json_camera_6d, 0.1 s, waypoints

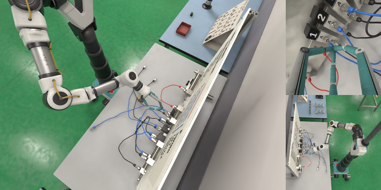R 117 82 946, 67 62 41, -54 2 84, 0, tips 0 -4 197, 5 3 198, -5 3 198. Base. Camera 1038, 2 -39 -92
{"arm": {"position": [0.117, 0.082, 0.946], "rotation": [-0.511, 0.787, -0.347, -0.537, 0.024, 0.843], "gripper": 0.000, "thumb": [0.000, -0.004, 0.197], "index": [0.005, 0.003, 0.198], "middle": [-0.005, 0.003, 0.198]}, "base": [0.000, 0.000, 0.000]}

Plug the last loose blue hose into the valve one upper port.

{"arm": {"position": [0.120, 0.085, 0.945], "rotation": [-0.503, 0.792, -0.346, -0.525, 0.038, 0.850], "gripper": 0.017, "thumb": [0.000, 0.008, 0.192], "index": [-0.015, -0.008, 0.188], "middle": [0.016, -0.009, 0.188]}, "base": [0.000, 0.001, 0.000]}
